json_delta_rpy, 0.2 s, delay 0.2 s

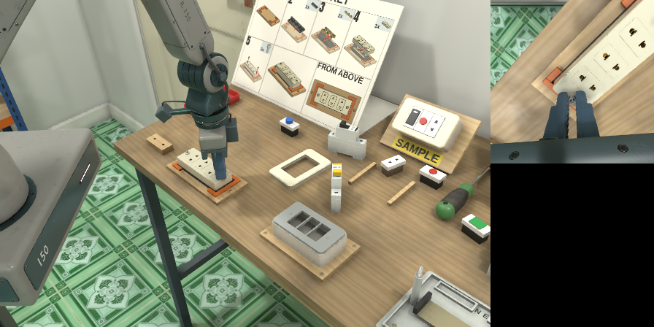R 410 206 47, 2 1 -100, -9 100 0, 8. Camera 551 -530 636, -10 79 -61, 99 6 -9

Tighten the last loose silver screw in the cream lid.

{"arm": {"rotation": {"roll": 0.3, "pitch": 0.3, "yaw": -25.5}, "grip": 0.00}}
